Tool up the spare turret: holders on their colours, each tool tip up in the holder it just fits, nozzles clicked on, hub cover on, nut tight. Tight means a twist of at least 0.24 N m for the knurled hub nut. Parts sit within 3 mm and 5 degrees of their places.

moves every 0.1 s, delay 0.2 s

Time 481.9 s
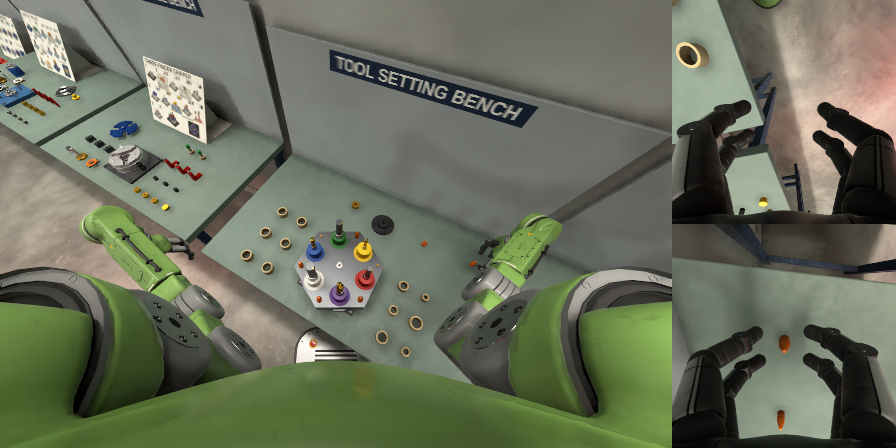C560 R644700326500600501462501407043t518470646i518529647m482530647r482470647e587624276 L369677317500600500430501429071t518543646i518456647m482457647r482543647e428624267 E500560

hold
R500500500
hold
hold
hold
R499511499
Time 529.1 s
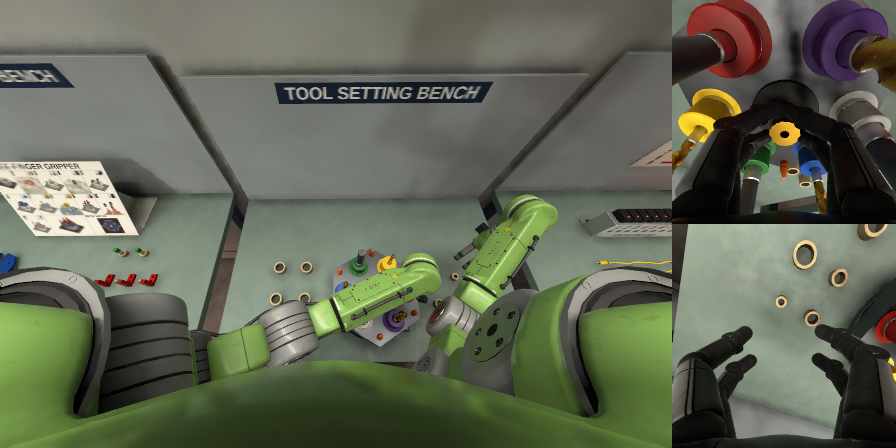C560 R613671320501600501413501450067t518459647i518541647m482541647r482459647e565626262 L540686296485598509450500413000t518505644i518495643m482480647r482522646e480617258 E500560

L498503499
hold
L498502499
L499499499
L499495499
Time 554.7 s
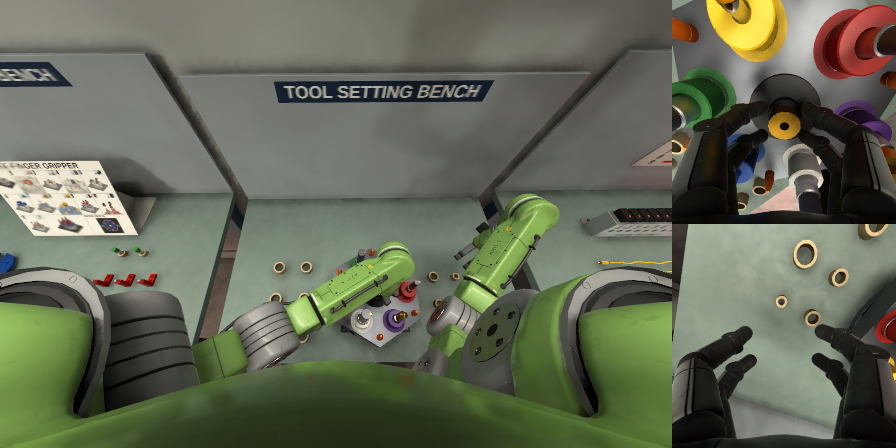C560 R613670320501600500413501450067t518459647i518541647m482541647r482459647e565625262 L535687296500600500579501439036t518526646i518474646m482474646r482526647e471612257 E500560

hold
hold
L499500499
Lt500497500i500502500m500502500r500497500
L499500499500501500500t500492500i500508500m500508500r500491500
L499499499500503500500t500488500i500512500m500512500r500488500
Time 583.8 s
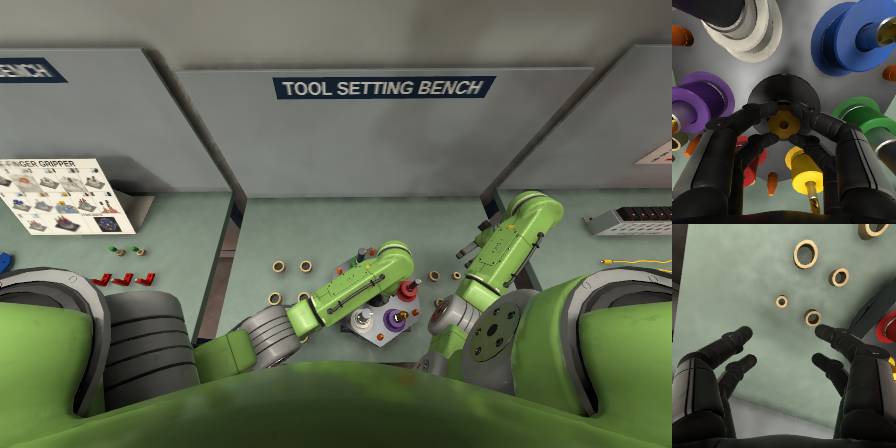C560 R613667320501600500413501450067t518459647i518541647m482541647r482459647e564623261 L537685296500600499438501578010t519512645i518486645m482488645r482513645e470622256 E500560

Li502529483m502526485r502473485
L498496499500508500500i502529483m502526485r502473485
L498496499500521500500i502529483m502526485r502473485
L498497499501522500500i502529483m502526485r502473485
L498496499501512500500i502530483m502526485r502473485
Li502530483m502525486r502473485
Li502530483m502524486r502473485
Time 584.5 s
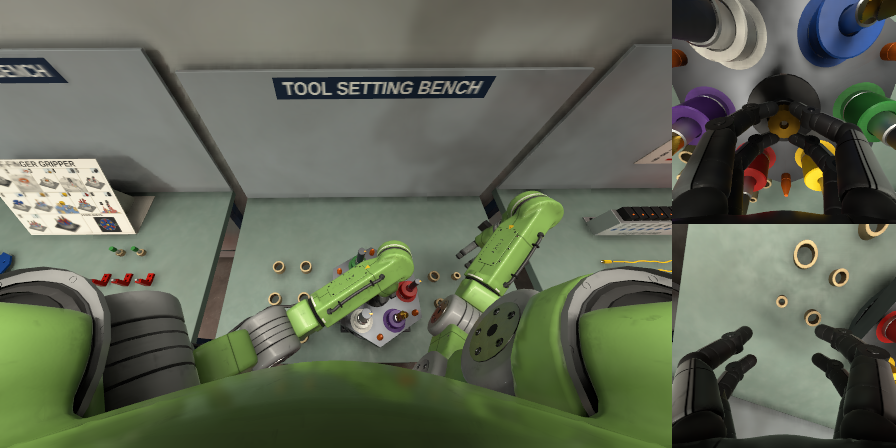C560 R613667320501600500413501450067t518459647i518541647m482541647r482459647e564623261 L537685296500600499456501590010t520512645i518486645m482488644r482513644e469623256 E500560

Li502530483m502524486r502473485
L498496499500506500500i502530482m502524486r502473485
L498496499500513500500i502530482m502524486r502474485
L497496500500513500500t497483491i503531483m503524487r503474486
L497496500500508500500i503531483m503523487r503474486
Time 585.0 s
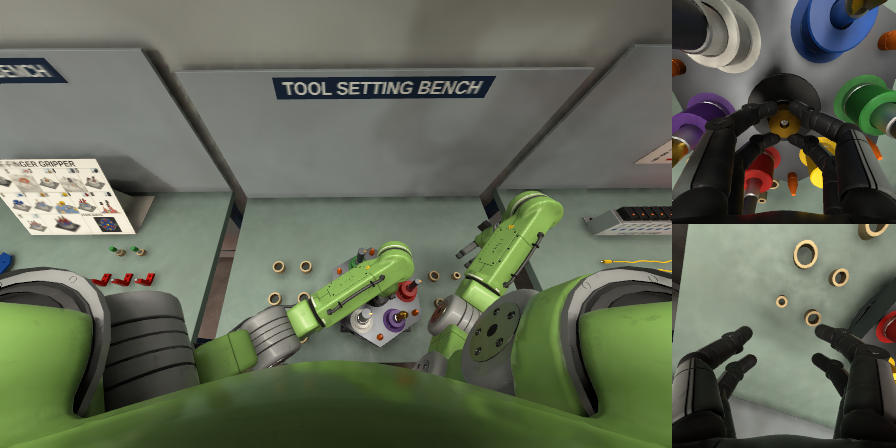C560 R613667320501600500413501450067t518459647i518541647m482541647r482459647e564623261 L538685296500600500466500594010t520512645i518486645m482490644r482512644e469623256 E500560

Li503531482m503523487r503475486
Li503531482m503523487r503475486
Li503531482m503523487r503475486
Lt498491496i502517493m502512494r502487494
Lt500501500i500501500m500501500r500499500
L497495500i500499500m500499500r500501500
L497494500t500502500i500499500m500499500r500501500
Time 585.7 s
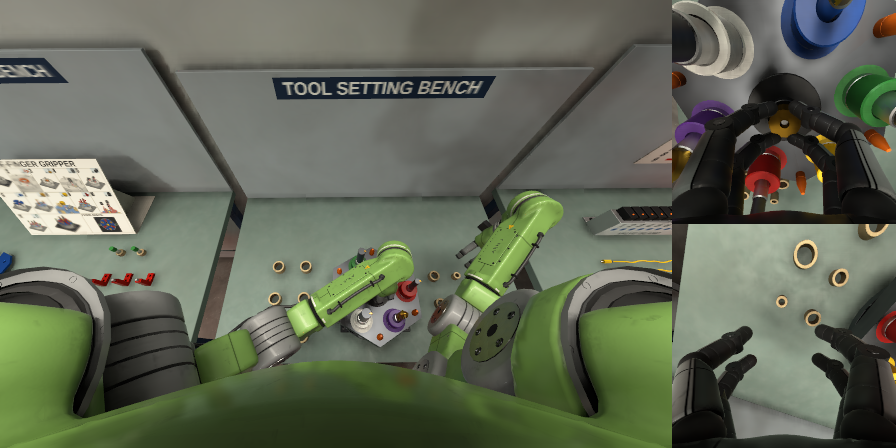C560 R613667320501600500413501450067t518459647i518541647m482541647r482459647e564623262 L537685296500600499471501596011t521512645i518484646m482489645r482512645e469624256 E500560

L497488499t499502500i500500499m500499499r500502499
L497478499t500502500i500499499m500499499r500502500
L497467499t499509501i500492500m500489500r500510501
L497457501t499516501i500485501m500483501r500516502
L496452506t498520501i500481501m500478501r500521501
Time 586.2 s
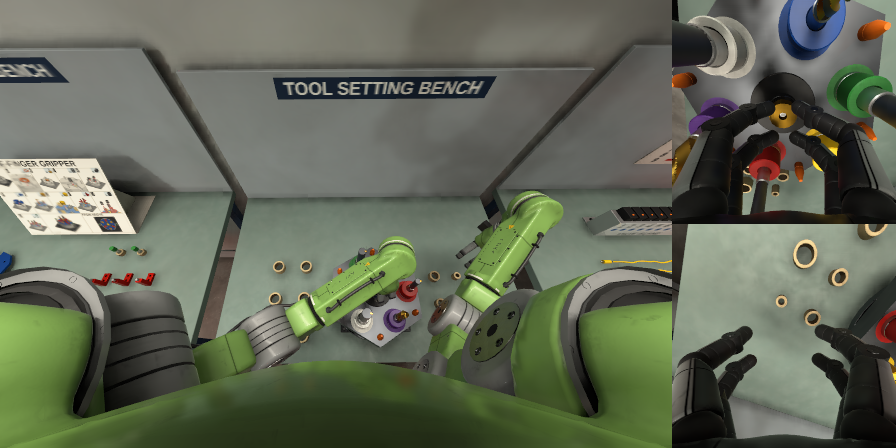C560 R613667320501600500413501450067t518459647i518541647m482541647r482459647e565623262 L537678296500600500472500596017t520515645i518482645m482486645r482515645e470622256 E500560

L493453511t499515501i500486501m500484501r500516501
L488458518m500490501
L484464526r500505500
L480472532r500502500e504486514
L476482538t500501500m500499500e502492516
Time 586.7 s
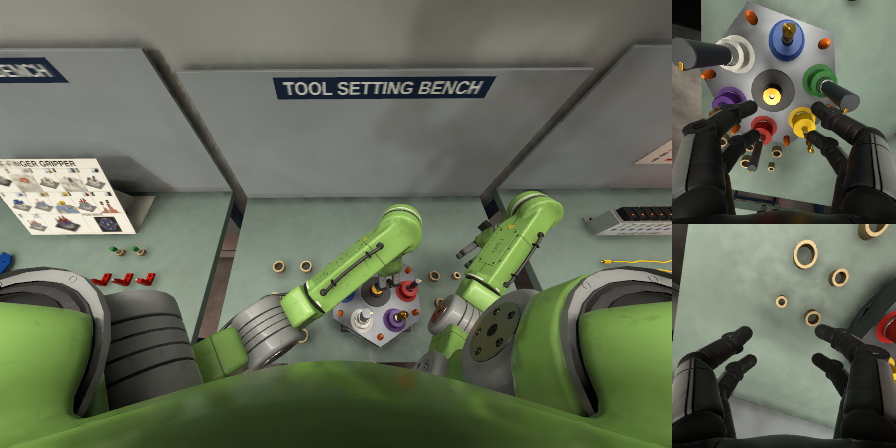C560 R613667320501600500413501450067t518459647i518541647m482541647r482459647e565623262 L533654303500600500472500596058t519537647i518463647m482464646r482536646e471611259 E500560

L474490541e501496518
L475494541e502498520
L479498535
L483502525
L489504514
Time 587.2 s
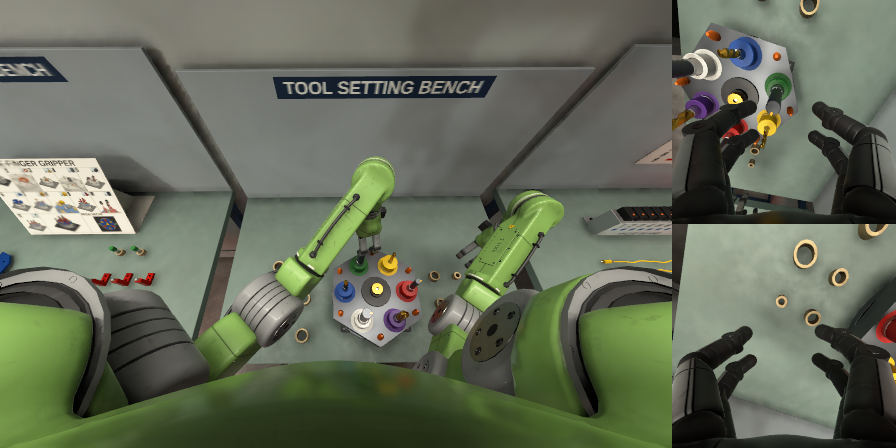C560 R613667320501600500413501450067t518459647i518541647m482541647r482459647e565623262 L521646324500600499472501596059t519538647i518463647m482462647r482538646e472606268 E500560

hold
hold
hold
L499500499
hold
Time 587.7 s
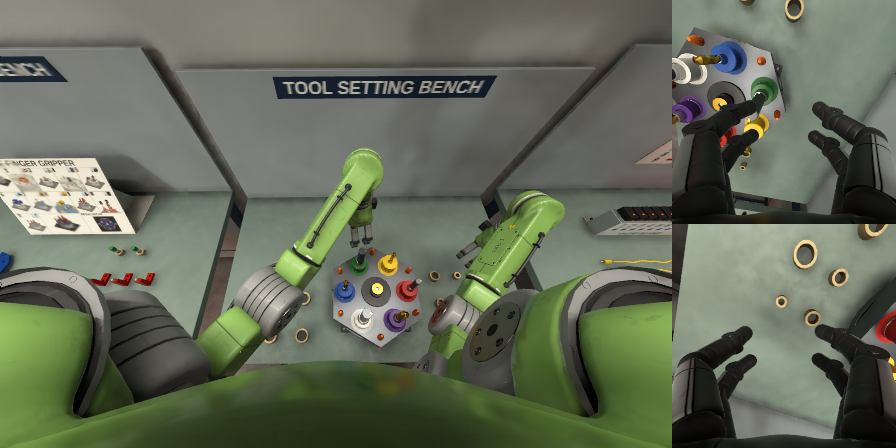C560 R613667319501600500413501450067t518459647i518541647m482541647r482459647e565623262 L518647330500600499472501596059t519538647i518463647m482462647r482538646e472607271 E500560

hold
L499499499
hold
hold
hold
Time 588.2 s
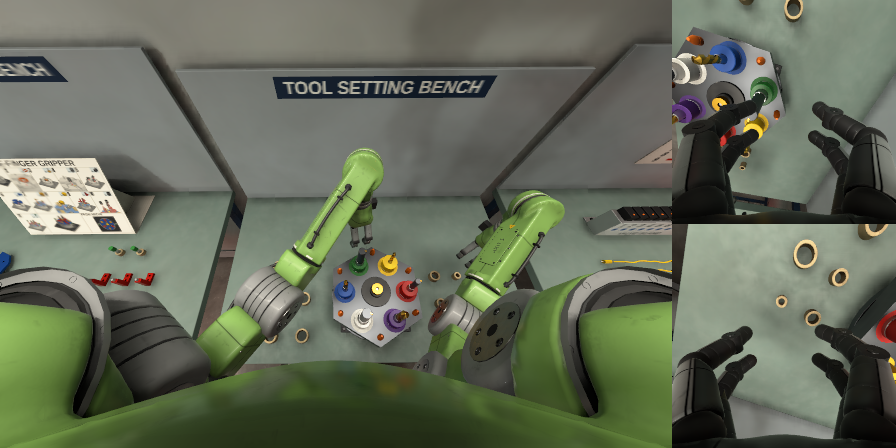C560 R613667320501600500413501450067t518459647i518541647m482541647r482459647e565623261 L518647330500600499472501596059t519538647i518463647m482462647r482538646e472607271 E500560

hold
hold
hold
hold
hold
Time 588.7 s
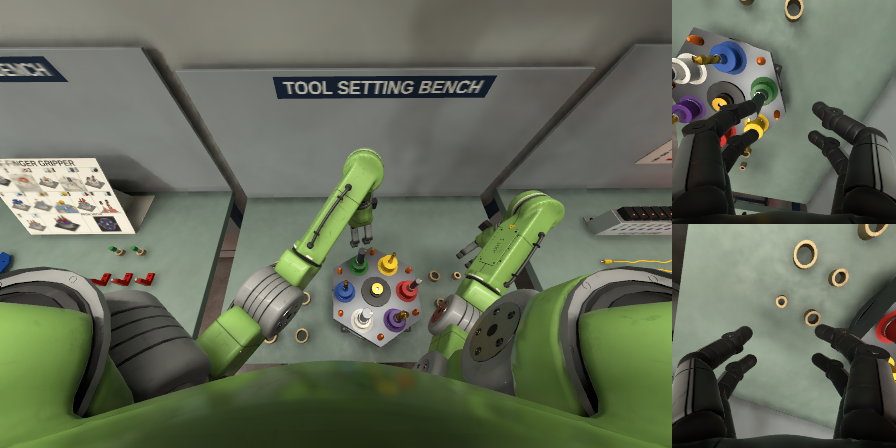C560 R613667320501600500413501450067t518459647i518541647m482541647r482459647e565623262 L518647330500600499472501596059t519538647i518463647m482462647r482538646e472607271 E500560

done
